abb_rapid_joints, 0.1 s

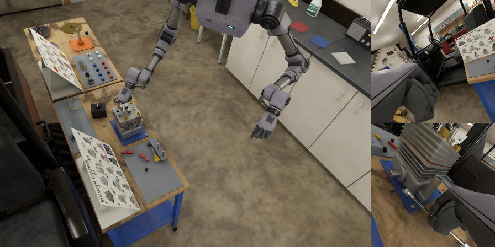R joints -13 17 80 13 -27 10, 385 -412 12, 7 1 -100, 99 -15 7, 0, tips 15 42 122, 21 54 123, 5 54 123, -12 42 56, -28 39 51. L joints -24 41 123 23 -36 23, 436 359 270, 32 -14 -94, -94 9 -34, 0, tips 21 -44 80, 20 -47 125, 5 -44 74, -11 -40 66, -27 -37 60. Torso joints 671. Base. Camera 1263 269 1256, -59 -19 -78, -41 91 9
T_ROB_R: MoveAbsJ [-13.3,17.5,80.3,12.6,-26.9,10.4], vmax, fine, tool0;
T_ROB_R: g_MoveTo 0.0;
T_ROB_R: Set_thumb [15.3,42.3,121.9];
T_ROB_R: Set_index [21.0,53.7,123.5];
T_ROB_R: Set_middle [5.0,54.4,122.8];
T_ROB_R: Set_ring [-11.7,42.4,55.6];
T_ROB_R: Set_little [-27.6,39.5,51.1];
T_ROB_L: MoveAbsJ [-24.5,41.1,123.2,23.2,-35.7,23.2], vmax, fine, tool0;
T_ROB_L: g_MoveTo 0.0;
T_ROB_L: Set_thumb [21.1,-44.3,80.3];
T_ROB_L: Set_index [20.4,-47.4,124.6];
T_ROB_L: Set_middle [5.0,-43.5,74.1];
T_ROB_L: Set_ring [-11.3,-40.2,66.1];
T_ROB_L: Set_little [-26.9,-37.2,59.9];
Set_torso [670.9];
Set_base [0.0,0.0,0.0];

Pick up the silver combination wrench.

T_ROB_R: MoveAbsJ [-14.1,17.9,82.0,12.4,-27.7,11.2], vmax, fine, tool0;
T_ROB_R: g_MoveTo 0.1;
T_ROB_R: Set_thumb [16.1,44.9,120.7];
T_ROB_R: Set_index [21.1,50.7,122.5];
T_ROB_R: Set_middle [5.0,51.4,121.8];
T_ROB_R: Set_ring [-11.6,43.5,55.3];
T_ROB_R: Set_little [-27.5,40.0,50.8];
T_ROB_L: MoveAbsJ [-24.4,41.0,123.2,23.2,-35.8,23.1], vmax, fine, tool0;
T_ROB_L: Set_thumb [21.1,-44.8,80.7];
T_ROB_L: Set_index [20.5,-47.3,125.0];
T_ROB_L: Set_middle [5.0,-43.5,74.0];
T_ROB_L: Set_ring [-11.3,-40.2,66.0];
T_ROB_L: Set_little [-27.0,-37.2,59.8];
Set_base [0.0,-0.2,0.0];
